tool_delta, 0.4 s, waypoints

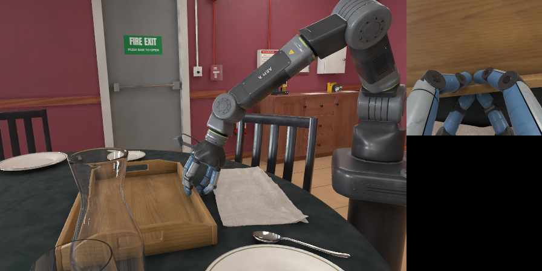R -35 317 752, -42 91 -7, 54 31 79, 16, tips 0 -16 146, 14 -4 146, -1 16 144, -15 5 144. Camera 347, 0 21 98, 100 2 0

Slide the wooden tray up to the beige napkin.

R494506495501501500485t499516491i479515486m512486492r515483492
